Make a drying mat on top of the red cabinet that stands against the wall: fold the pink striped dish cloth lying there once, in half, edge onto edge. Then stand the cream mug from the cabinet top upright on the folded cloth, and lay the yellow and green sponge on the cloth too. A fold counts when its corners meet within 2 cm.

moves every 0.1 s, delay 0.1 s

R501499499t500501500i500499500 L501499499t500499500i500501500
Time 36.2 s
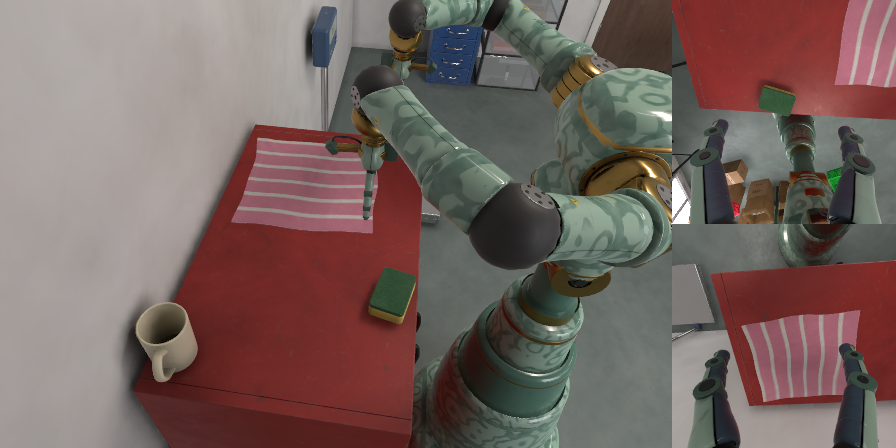C547 R530638468500600500485500401083t500451596i500549597e582605503 L512627387500600500515500599083t500550596i500451597e544588332

R500503503t500509500i500488500 L502505506500500499500t500490500i500512500
R497509509500499500500t500512500 L502514517500499498500t500488500
R494515516t500511500i500489500 L502522528500498496500t500489500i500511500
R491519521500498500500t500508499i500490499 L502528535499498495500t500492499i500510499
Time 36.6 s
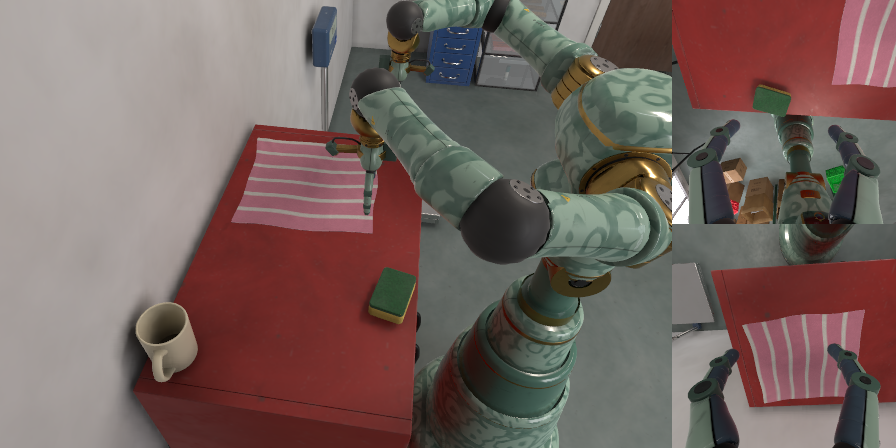C547 R529642471500600500486500401065t500462597i500537597e583607503 L512632393503600500514500599065t500538597i500462597e540590338

R491520523t500507500i500489500 L503531539499498495500t500494500i500511500
R490521523500498501500i500489500 L504532540500498495500t500495500i500511500
R491521522500498501500t500506500i500488500 L504533539500498494500t500495500i500512500
R491521521501498500500t500506500i500495500 L503533539500498494500t500494500i500505500
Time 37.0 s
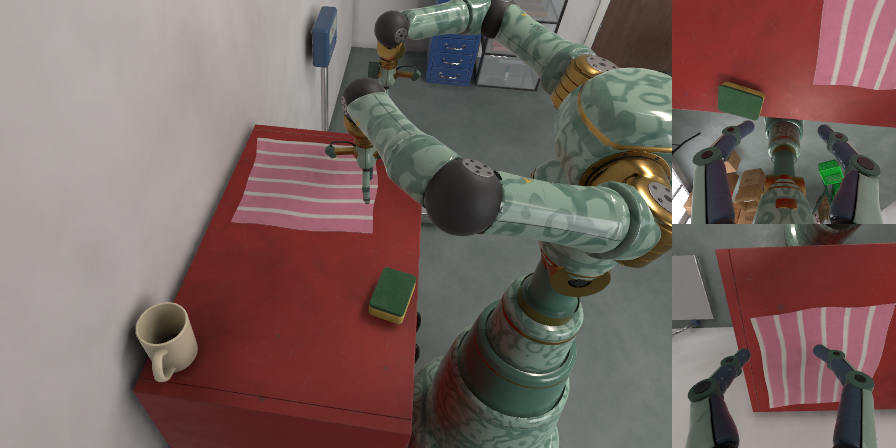C547 R524651482500600500489499401046t500469597i500525597e584611504 L513646410512599499511500599046t500531597i500474597e534597353

R491523521501498500500t500507500i500495500 L503534538500498495500t500493500i500505500e494521542
R491526520500498500500t500507500i500497500 L503536535500498495500t500492500i500504500
R494532516t500504500 L503540528500499496500t500496500
R496539510500499500500t500505500 L502544519500499498500t500495500
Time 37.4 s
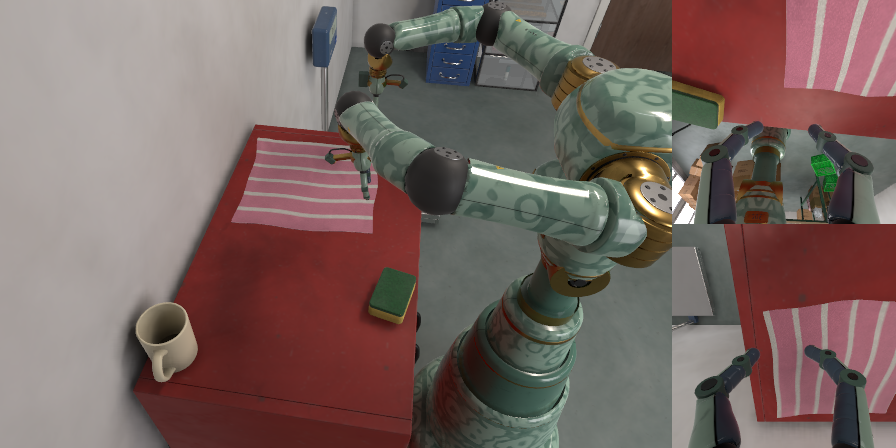C547 R520663490500600500491500400033t500477597i500521597e582615504 L514662426520598498508500600032t500523597i500480597e533607370

R498539504t500504499i500492498e493511496 L501542510500499499500t500496499i500507498
R500533501t500510497i500484495 L501536503t500490498i500514496
R501522499t500501500i500501500 L501523499t500499500i500499500
Ri500505501 L502509498
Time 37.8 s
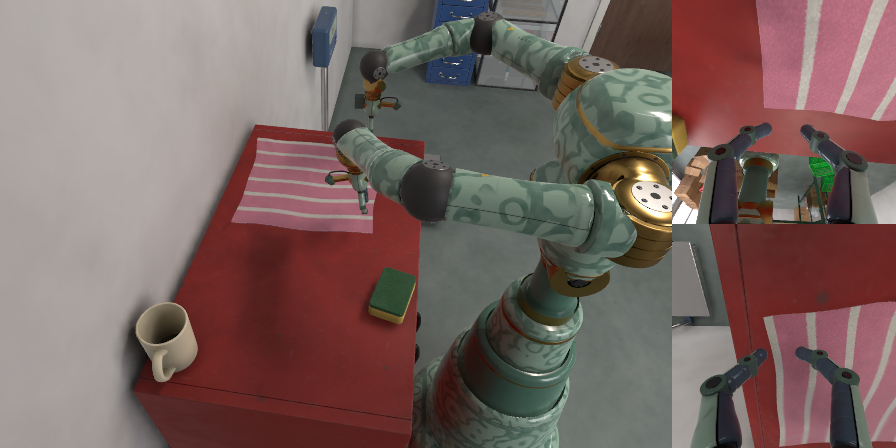C547 R520677492500600500492500400016t500484595i500511595e580619503 L514677429521598498507500600017t500516595i500489595e533617375

hold
hold
R501499499
hold
hold
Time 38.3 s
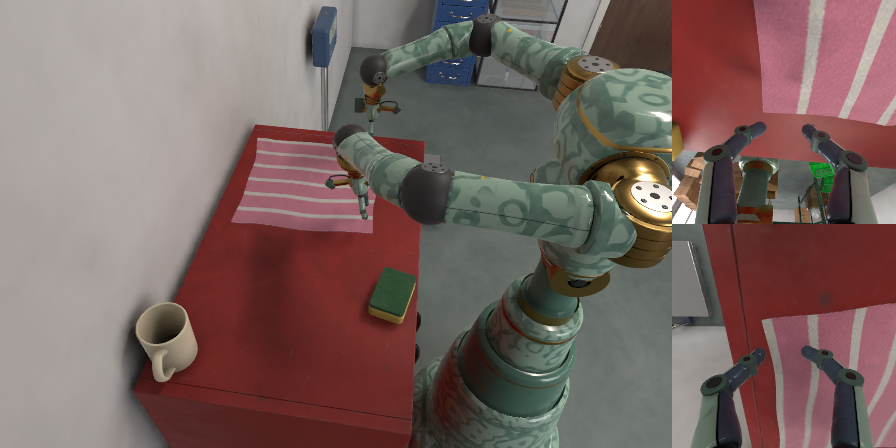C547 R520678492500600500492500400027t500480596i500519596e580619503 L514678429520598498507500600028t500520596i500481597e533617375

R502498498 L502498497
hold
hold
hold
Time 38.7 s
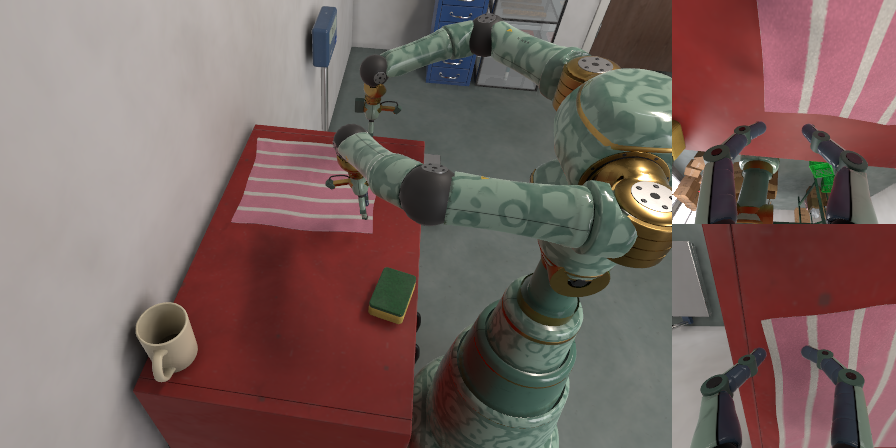C547 R520678492500600500492500400027t500480596i500519596e581619503 L514678428520598498507500600028t500520596i500481597e533617374

R501509498 L502510499
R501520498 L502520499
R501523498 L501523499
R501520499t500505500i500496500 L501520499t500495500i500505500e503512509
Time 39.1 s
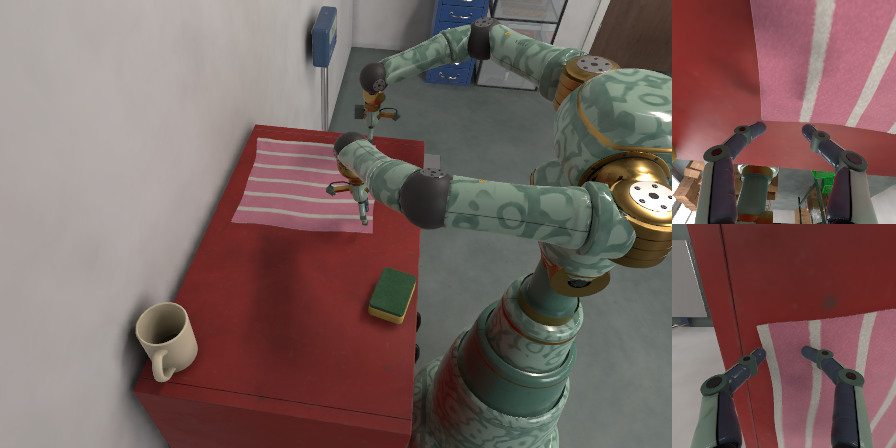C547 R520683492500600500492500400027t500480596i500519596e580621502 L515683428521598498507500600028t500520596i500481597e533620375

R501512498 L501512500
R501503497t500505500i500496500 L502504501t500495500
R502501496t500505500i500496500 L502501501t500495500i500505500
R501501496t500505500i500496500 L501501501t500495500
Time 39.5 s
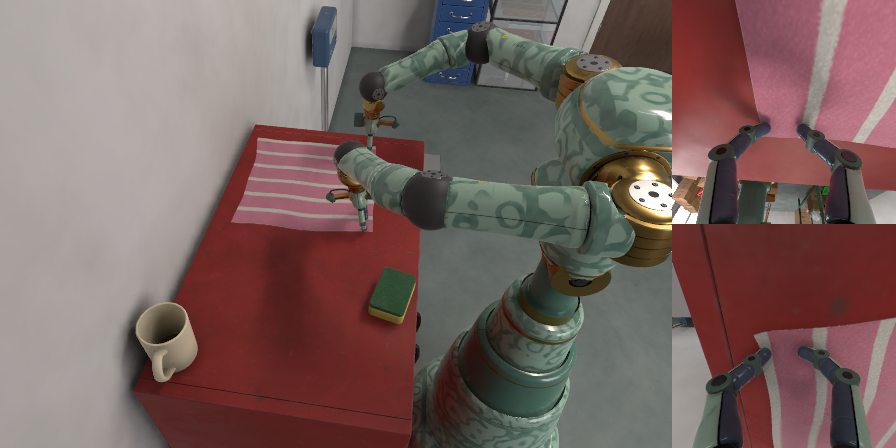C547 R520687491500600500492500400018t500486596i500515596e579623501 L515687429520598499507500600018t500514596i500485596e534623377

R501501496t500504500i500496500 L501501501t500495500i500504500
R501501496t500504500i500496500 L501501501t500495500i500504500
R501501496t500504500i500496500 L501501501t500495500i500504500
R501501496i500496501 L502501501t500495500i500504501
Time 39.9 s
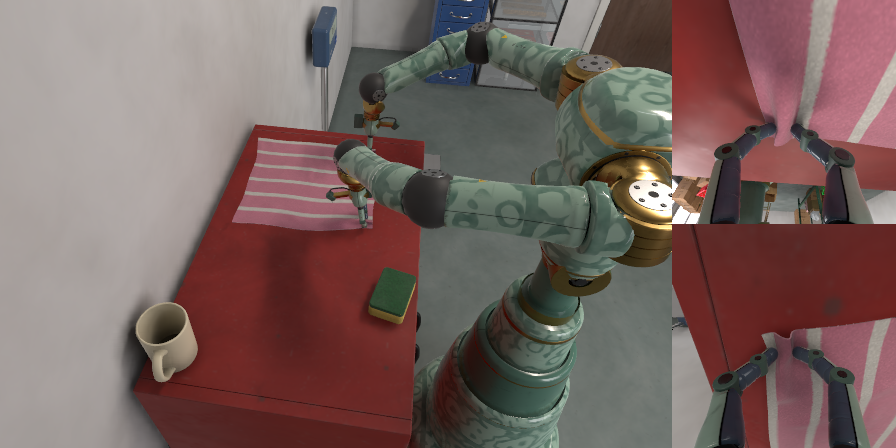C547 R520687490500600500492500400008t500491596i500511596e578623501 L515687430520598499507500600008t500509596i500490596e535623379

Rt500503501i500502501 L502501500t500495500i500504501
R501501497t500503501 L501501500t500495500i500504500
R501501497t500504500 L501501501t500494500i500506500
R501501496t500505500i500501500 Lt500495500i500505500
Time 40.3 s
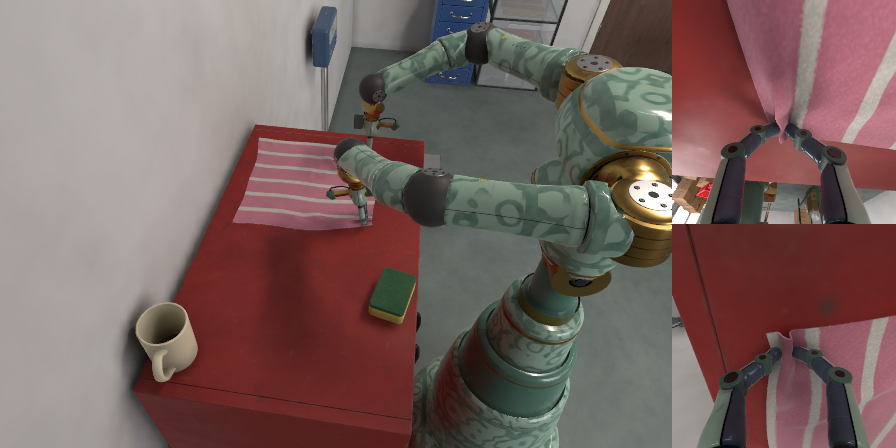C547 R519687489500600500492500400007t500494596i500512597e578623501 L515687431520598499507500600001t500505597i500493597e535623380

Rt500505500 L502501500t500494500i500504500
Rt500505500 Lt500496499i500502499
R501501498t500503498i500493498 Lt500493497i500510496
Rt500506496i500485495 Lt500489494i500517492
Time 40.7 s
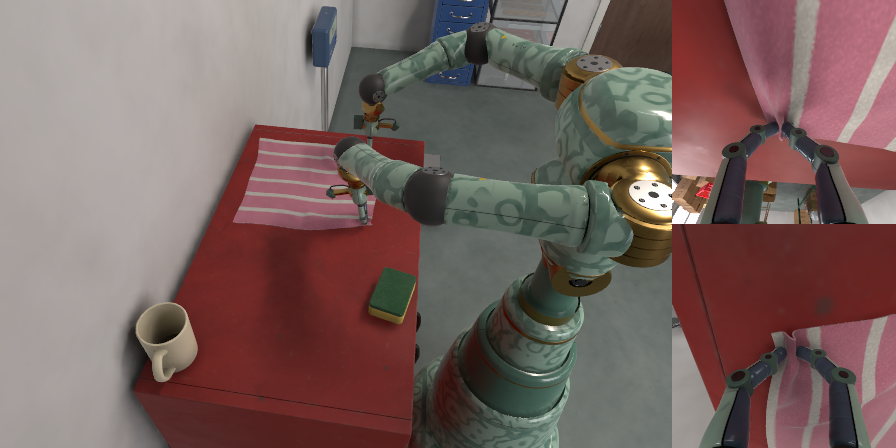C547 R519687489500600500492500400006t500498596i500514597e578623501 L515687432520598499507500600001t500503597i500491598e535623380

R502500498t500507495i500484494 L502500499
R502499499t500507496
R501497499 L502499499
R501494499 L502495498
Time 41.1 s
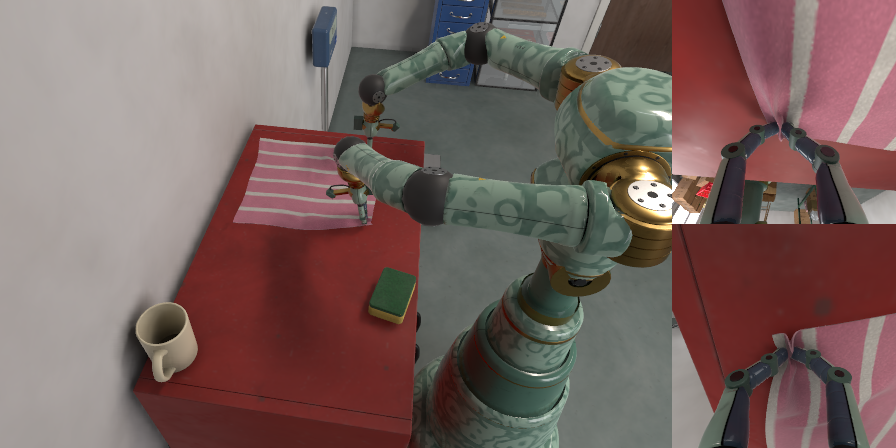C547 R519687488500600500492500400000t500499595i500509596e578623501 L515687432520598499507500600000t500503597i500492597e535623380

R501483498 L502484498
R502472498 L502473498
R502467499 L501467498
R501469499 L502468499
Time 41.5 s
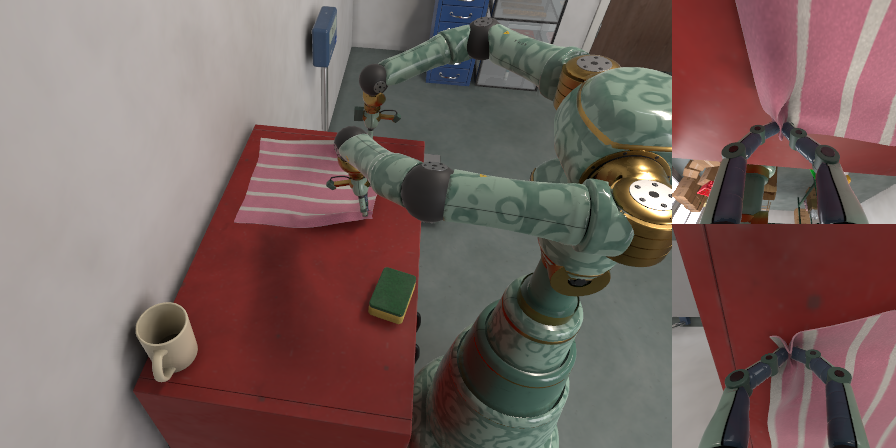C547 R519678488500600500492500400000t500499595i500509596e580620502 L515678432520598498507500600000t500503597i500492597e534618378

R501480499 L502480499
hold
hold
hold
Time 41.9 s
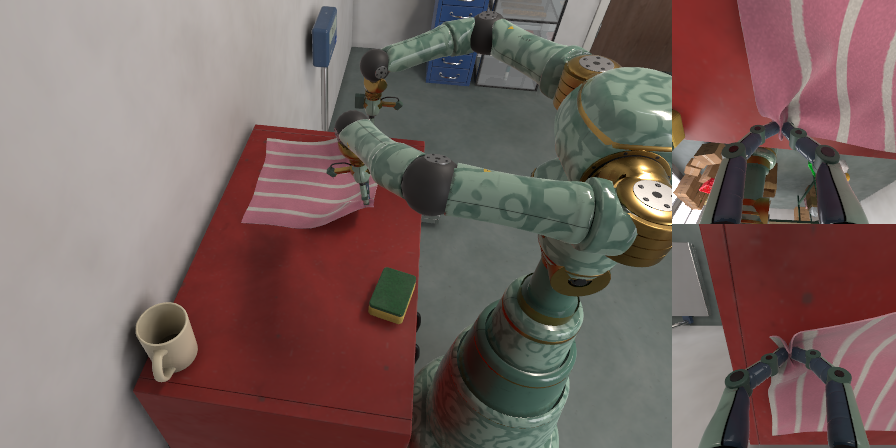C547 R519673488500600500492500400000t500499595i500509596e580618503 L515673432521598498507500600000t500503597i500492597e534615377

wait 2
R509486498502500503500 L508486498502501504500e499486492
R518472496503501506500e508496506 L515472497503501509500e498472483
R525460495504502508500e528486512 L522461495505501513500e500464479
R529456496504502510500 L525456495506502515500
